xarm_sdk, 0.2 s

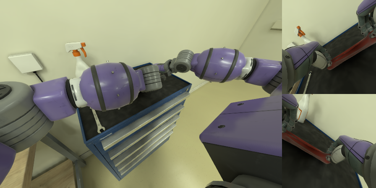R 518 -382 67, 29 3 -96, 95 9 29, 0, tips 16 45 122, 22 56 125, 4 55 124, -12 52 122. L 498 -213 66, 29 2 -96, -95 -8 -29, 0, tips 16 -46 121, 21 -59 125, 4 -57 123, -13 -55 122. Camera 152 -48 372, 63 -44 -65, -57 -82 0
right.set_servo_cartesian([518.4, -381.6, 66.9, 163.1, 0.2, 95.5])
right.set_gripper_position(0)
right.move_thumb(15.9, 44.6, 121.6)
right.move_index(21.8, 56.3, 125.0)
right.move_middle(4.0, 54.6, 123.8)
right.move_ring(-12.5, 51.9, 121.7)
left.set_servo_cartesian([497.5, -213.1, 66.5, -163.0, -0.3, -85.5])
left.set_gripper_position(0)
left.move_thumb(15.9, -46.1, 121.3)
left.move_index(21.2, -59.1, 125.1)
left.move_middle(4.2, -57.4, 123.4)
left.move_ring(-12.7, -55.5, 121.8)

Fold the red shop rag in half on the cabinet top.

right.set_servo_cartesian([497.0, -384.6, 43.0, 162.1, -0.3, 95.5])
right.move_thumb(16.9, 56.1, 116.6)
right.move_index(20.6, 45.9, 121.0)
right.move_middle(4.2, 52.6, 122.7)
right.move_ring(-12.5, 52.5, 121.7)
left.set_servo_cartesian([478.0, -215.0, 41.5, -162.3, 0.2, -85.4])
left.move_thumb(16.8, -55.5, 117.0)
left.move_index(20.3, -47.9, 121.0)
left.move_middle(4.3, -56.0, 122.7)
left.move_ring(-12.7, -55.4, 121.8)
